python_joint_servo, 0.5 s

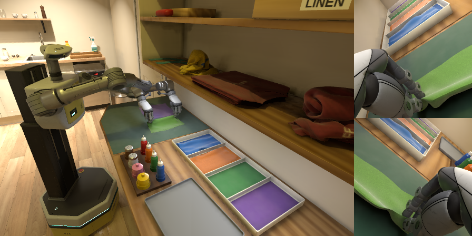R joints 112 8 -104 72 -91 94 -45, 582 89 48, 6 -8 -100, 58 -81 10, 0, tips 18 45 134, 25 60 136, 7 58 135, -11 47 60. L joints 54 41 -30 87 72 -72 -13, 762 195 50, 6 -7 -100, -61 79 -9, 0, tips 18 -48 133, 27 -60 137, 6 -51 133, -11 -47 61. Torso joints 581. Base. Camera 796 -1111 699, -2 89 -46, 100 3 2
right.servo_j([1.963, 0.148, -1.818, 1.255, -1.580, 1.639, -0.778])
right.gripper.move(0.000)
right.move_thumb(0.018, 0.045, 0.134)
right.move_index(0.025, 0.060, 0.136)
right.move_middle(0.007, 0.058, 0.135)
right.move_ring(-0.011, 0.047, 0.060)
left.servo_j([0.939, 0.723, -0.529, 1.522, 1.258, -1.254, -0.227])
left.gripper.move(0.000)
left.move_thumb(0.018, -0.048, 0.133)
left.move_index(0.027, -0.060, 0.137)
left.move_middle(0.006, -0.051, 0.133)
left.move_ring(-0.011, -0.047, 0.061)
torso.move(0.581)
base.move(0.000, 0.000, 0.000)

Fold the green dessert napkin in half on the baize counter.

right.servo_j([1.948, 0.132, -1.810, 1.241, -1.576, 1.627, -0.766])
right.move_thumb(0.019, 0.060, 0.129)
right.move_index(0.024, 0.051, 0.132)
right.move_middle(0.006, 0.051, 0.131)
right.move_ring(-0.011, 0.046, 0.060)
left.servo_j([0.932, 0.729, -0.534, 1.519, 1.263, -1.263, -0.235])
left.move_thumb(0.019, -0.061, 0.128)
left.move_index(0.023, -0.047, 0.132)
left.move_middle(0.006, -0.047, 0.131)
